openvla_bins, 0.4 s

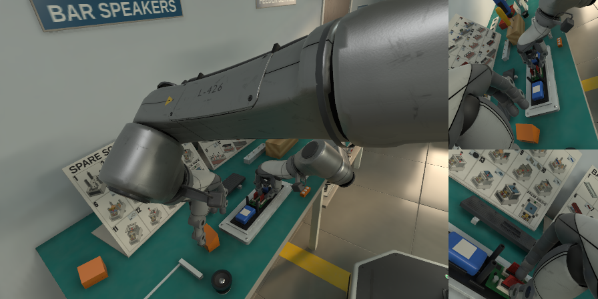R 126 140 751, -8 78 62, -77 -44 46, 1, tips 16 38 134, 17 63 135, 7 47 80, -11 43 72. L -25 143 463, 11 86 49, -30 50 -81, 66, tips 12 -10 134, 26 -92 135, 7 -92 135, -11 -44 71. Base. Camera 565, -11 -87 -49

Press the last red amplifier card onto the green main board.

126 119 124 127 129 127 3 128 128 128 128 128 128 128 128 128 128 128 128 128 128 128 128 128 128 163 128 128 128 128 128 128 128 128 128 128 128 128 128 128 128
